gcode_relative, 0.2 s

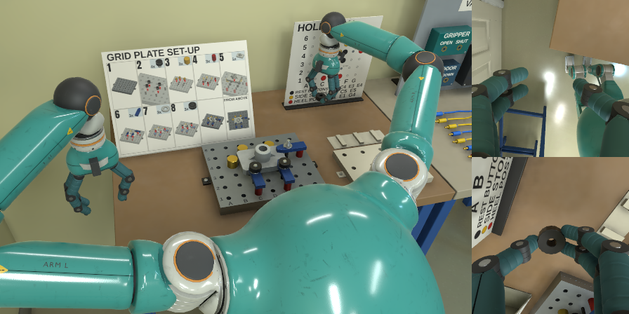R 568 -448 93, -1 -1 -100, -96 -27 1, 23, tips 0 -21 145, 12 20 146, -12 19 146. L 340 299 188, 0 0 -100, -10 -99 0, 54, tips 0 36 145, 12 -34 146, -12 -35 146. Base. Camera -269 360 787, 65 -39 -65, -49 -87 3

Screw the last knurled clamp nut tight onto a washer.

T1 G91 G1 X-22.3 Y35.2 Z15.1 A-0.1 B-0.2 C2.0 S8.5
T2 G91 G1 X0.0 Y0.0 Z0.0 A0.0 B0.0 C0.0 S53.9
